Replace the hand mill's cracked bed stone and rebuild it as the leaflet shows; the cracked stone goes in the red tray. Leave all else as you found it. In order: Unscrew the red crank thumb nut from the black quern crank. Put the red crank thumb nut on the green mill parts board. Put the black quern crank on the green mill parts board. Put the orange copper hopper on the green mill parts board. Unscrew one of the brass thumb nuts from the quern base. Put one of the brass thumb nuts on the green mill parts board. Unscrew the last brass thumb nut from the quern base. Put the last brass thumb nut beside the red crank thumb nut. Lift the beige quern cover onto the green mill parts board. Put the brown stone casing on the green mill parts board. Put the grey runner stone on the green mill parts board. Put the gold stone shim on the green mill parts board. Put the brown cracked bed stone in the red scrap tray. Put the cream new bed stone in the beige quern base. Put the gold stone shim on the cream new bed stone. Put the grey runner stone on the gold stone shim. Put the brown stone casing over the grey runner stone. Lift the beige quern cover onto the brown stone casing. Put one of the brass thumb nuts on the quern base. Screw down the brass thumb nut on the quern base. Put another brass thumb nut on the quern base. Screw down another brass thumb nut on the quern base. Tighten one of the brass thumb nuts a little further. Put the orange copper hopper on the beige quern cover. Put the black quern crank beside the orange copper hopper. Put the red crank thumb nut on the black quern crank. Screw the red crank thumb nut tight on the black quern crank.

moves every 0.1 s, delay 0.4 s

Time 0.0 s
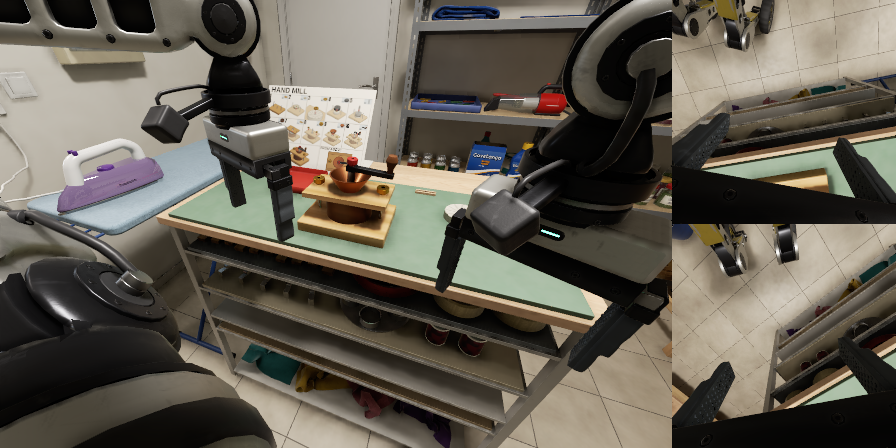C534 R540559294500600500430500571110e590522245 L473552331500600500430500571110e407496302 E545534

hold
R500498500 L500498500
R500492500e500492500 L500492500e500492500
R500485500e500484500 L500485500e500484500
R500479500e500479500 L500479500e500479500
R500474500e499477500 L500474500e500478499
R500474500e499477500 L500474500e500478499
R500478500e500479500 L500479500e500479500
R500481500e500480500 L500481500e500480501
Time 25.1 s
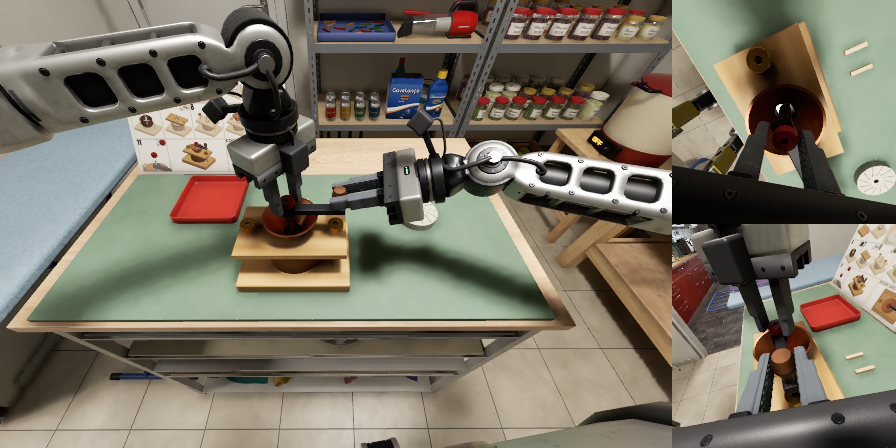C549 R498575329406532511511500599023e612550286 L480580329500600500569500572032e415529297 E492549

L500500500500559500500
L500500500500560500500
L500500500499560500500
L500500500499560500500
L500500500500560500500
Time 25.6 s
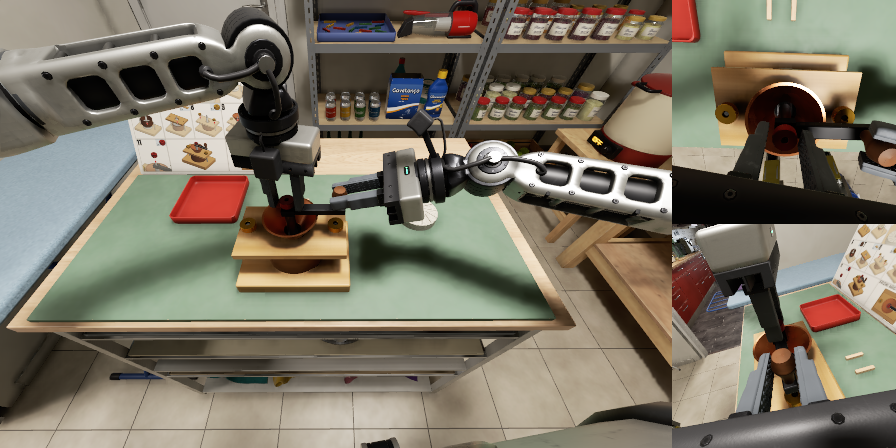C549 R498575329406532511511500599023e612550286 L480580329500600500591500459032e415530297 E492549

L500500500500560499500
L500499500500560499500e500497500
L500500500500560500500
L500500500500560500500
L500500499500560500500
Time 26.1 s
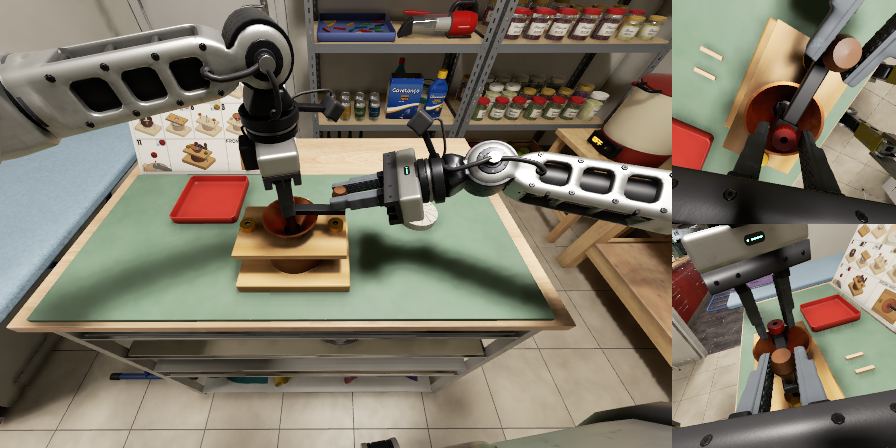C549 R498575329406532511511500599023e612550286 L480580329500600500502500400032e415531297 E492549

L500500500500559500500
L500500500500559500500
L500500500500560500500
L500500500500560500500
L500500500500560500500
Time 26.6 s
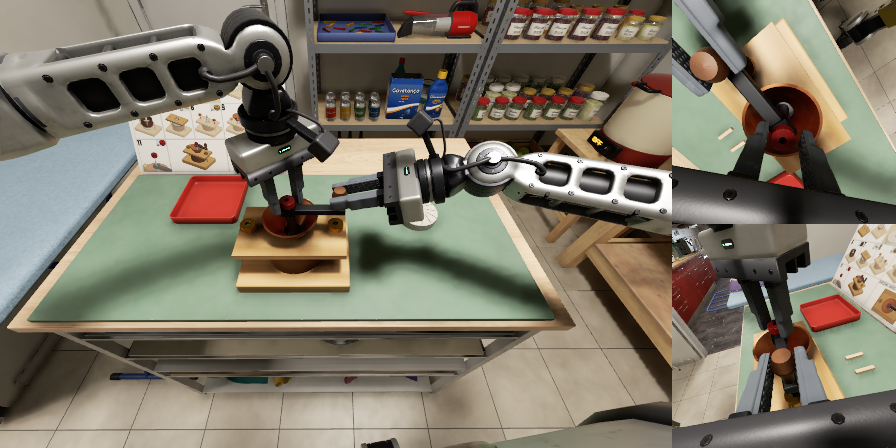C549 R498576329406532511511500599023e612550286 L480580329500600500411500455032e415531297 E492549

L500500500500560500500
L500500500500552500484
L500500500500510501500
L500500500500465501500
L500500500500444500500
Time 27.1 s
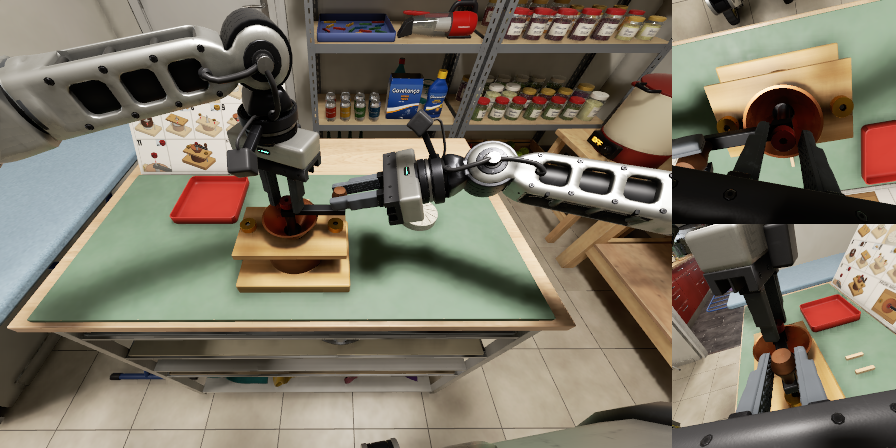C549 R498576329406532511511500599023e612550286 L480580329500600500420500561032e415531297 E492549

L499500500500440500500
L499500500500440500490
L499500500500440500500
L499500500500440501500
L499500500500440501500e500496500
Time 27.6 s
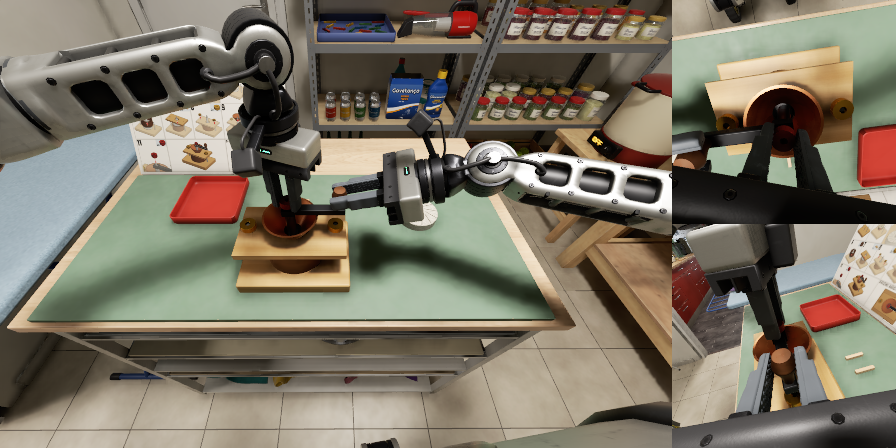C549 R498576329406532511511500599023e612550286 L480580329500600500404500526022e415531297 E492549

L499500500500440501500
L499500500500440501500
L499500500500440501500
L499500500500440501500
L499500500500440500500
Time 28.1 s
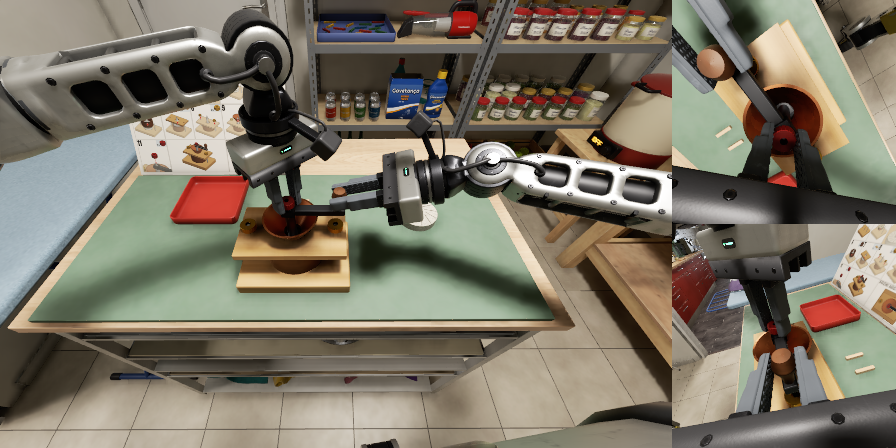C549 R498576329406532511511500599023e611551286 L480580329500600500443500418022e415531297 E492549

L499500499500440500500
L500500499500440500500
L500500500500440501500e501494500
L500500500500440500500
L499500500500440500500
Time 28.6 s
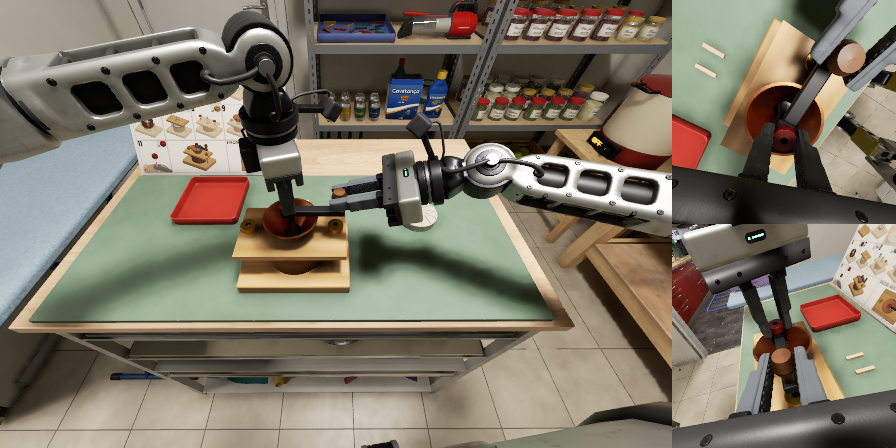C549 R498576329406532511511500599023e611551286 L480580329500600500540500408022e415531297 E492549

L499500500500441500500
L500500500500440500500
L500500500500440501500
L500500500500440501500
L499500500500440500500
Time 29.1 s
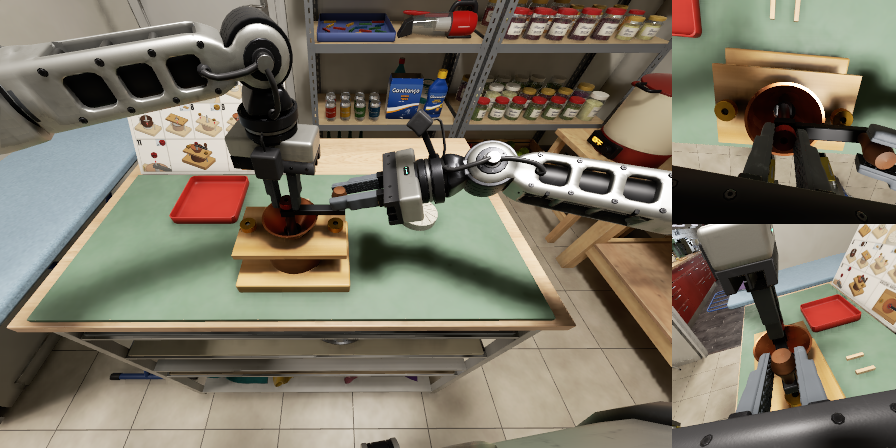C549 R498576329406532510511500599023e612550286 L480580329500600500600500507021e415529297 E492549

L499500500500440500500
L499500500499440501500
L500500500499444501500
L499500499500465501500
hold
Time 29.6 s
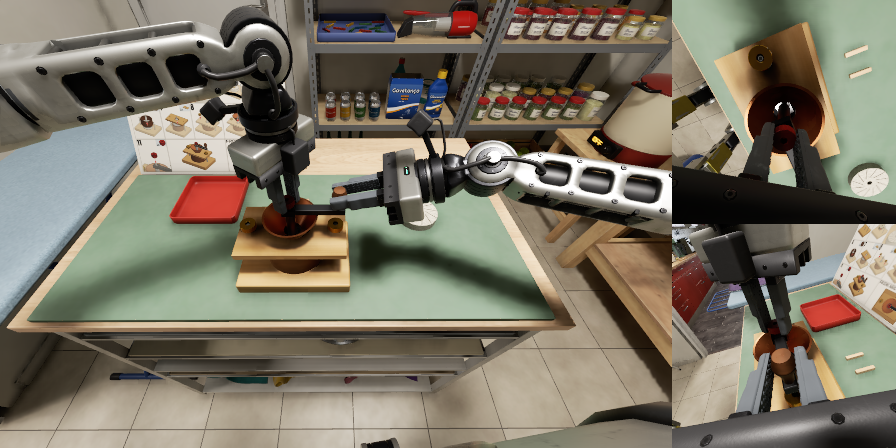C549 R498576329406532510511500599023e612550286 L480580329501600500537499593021e415528297 E492549

L499500499500498500500
hold
hold
L500500500499525501514
L500500500499550501511
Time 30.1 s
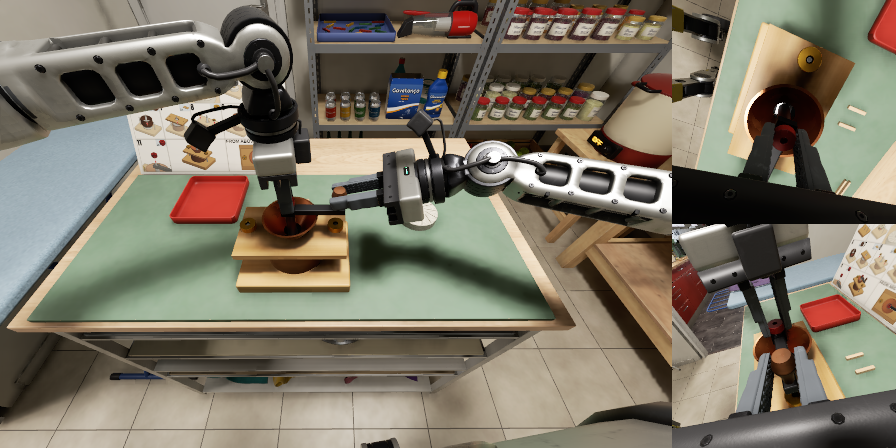C549 R498576329406532510511500599023e612550286 L480580329500600501484499599021e415528297 E492549

L500500500499559500500
L500500500500560500500
L500500500500560500500
L500500500500560500500
L500500500500560500500
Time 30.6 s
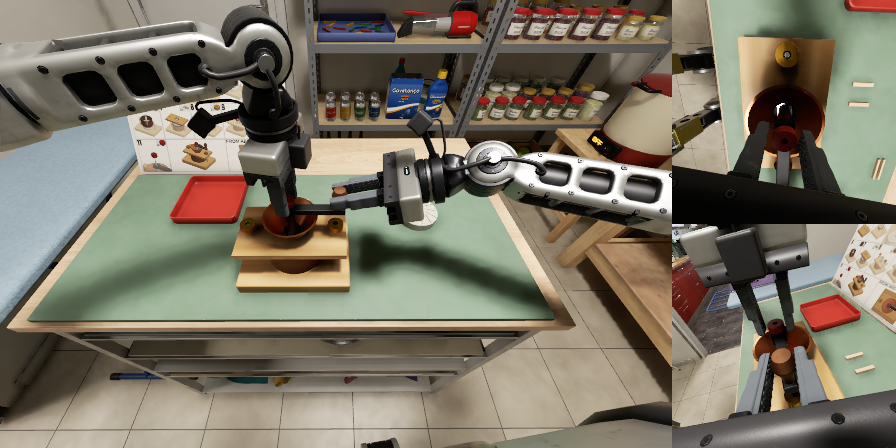C549 R498576329406532511511500599023e612550286 L480580329500600500541500591032e415528297 E492549

L500500500500560500500
L500500500500560500500
L500500500500560500500
L500500499500560500500
L500500500499559500500
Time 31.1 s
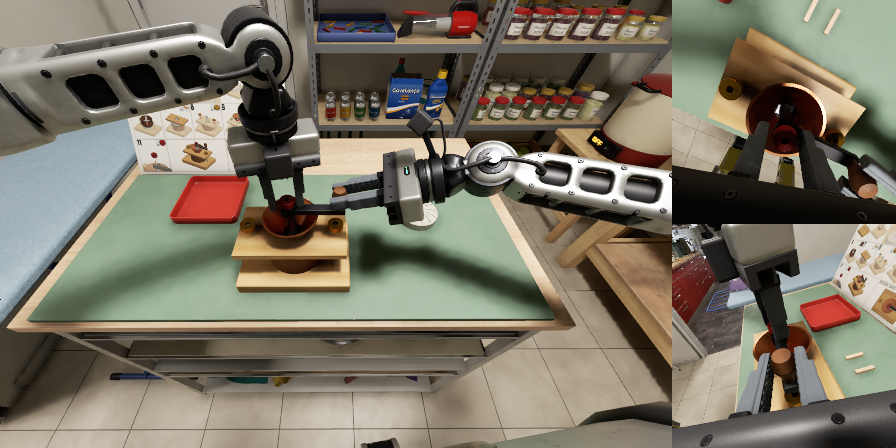C549 R498576329406532511511500599023e612550286 L480580329499600500600501502032e415530297 E492549

L500500500499559500500
L501500500500560499500
L500500500500560499500
L500500500500560500500
L500500500500560500500
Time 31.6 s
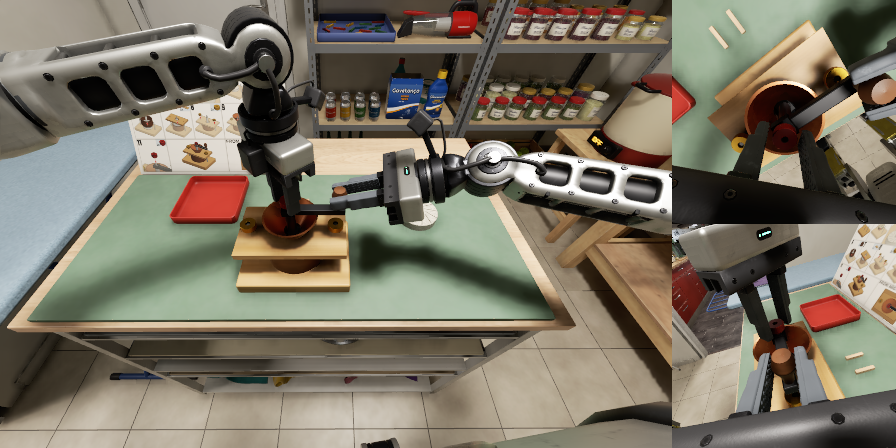C549 R498576329406532511511500599023e612550286 L480580329499600500546500411032e415530297 E492549

L500500500500560500500
L500500500500560500500e500498500
L500500500500560500500
L500500500500559500500
L500500500500559500500
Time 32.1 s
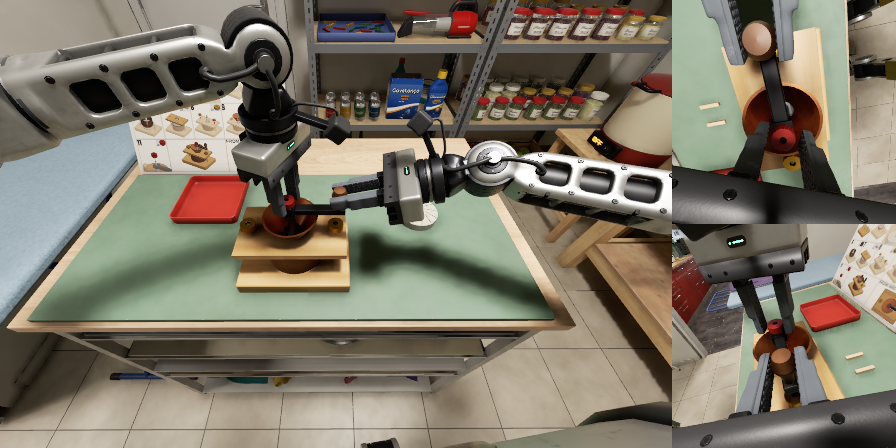C549 R498576329406532511511500599023e612550286 L480580329500600500439500420032e415531297 E492549

L500500500500560500500
L500500500500560500500
L500500500500560500500
L500500500500552500484
L500500500500510501500
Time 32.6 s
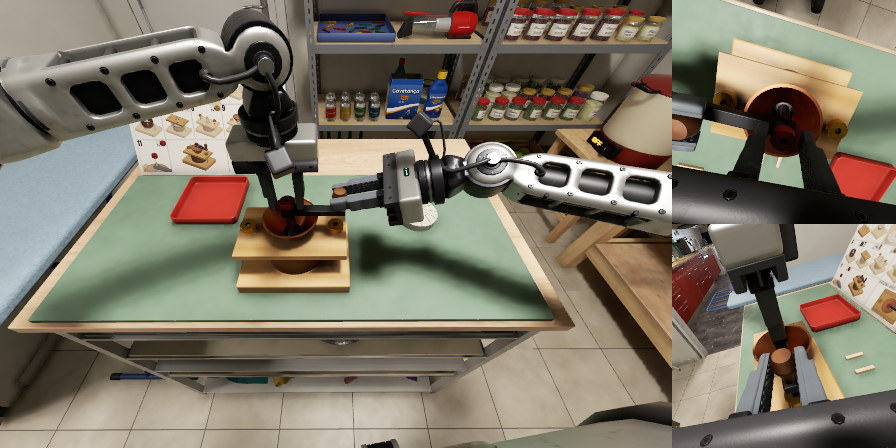C549 R498576329406532511511500599023e612550286 L480580329500600500402500520032e415531297 E492549

L500500500500465501500
L500500500500444500500
L499500500500440500500
L499500500500440500490
L499500500500440500500
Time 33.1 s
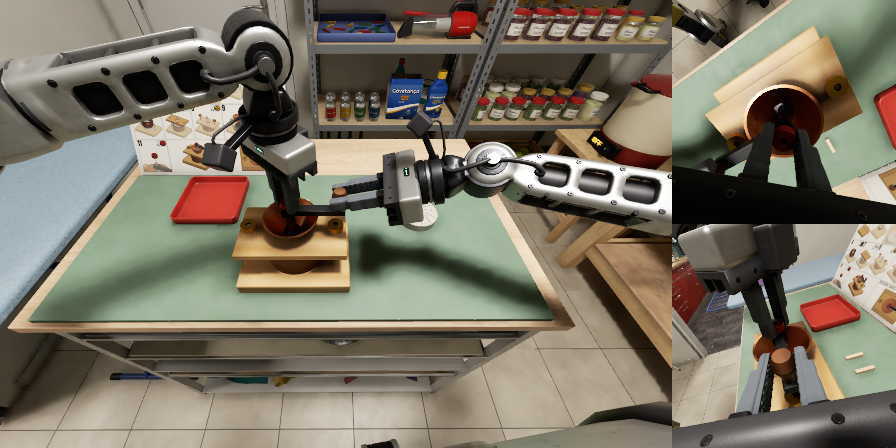C549 R498576329406532511511500599023e612550286 L480580329500600500417500556022e415532297 E492549

L499500500500440500500e500496500
L499500500500440501500
L499500500500440501500
L499500500500440501500
L499500500500441501500
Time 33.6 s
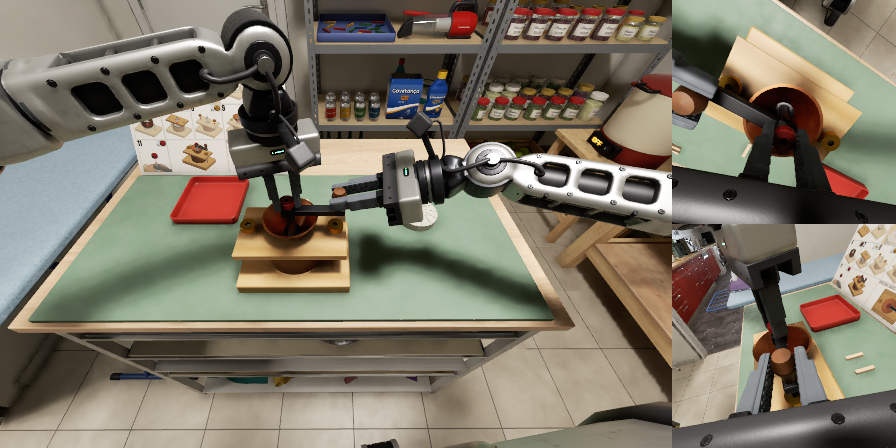C549 R498576329406532511511500599023e612550286 L480580329500600500413500450021e415531297 E492549

L499500500500441501500
L499500499500440500500
L499500499500440500500
L499500499499440501500
L499500500499440501500
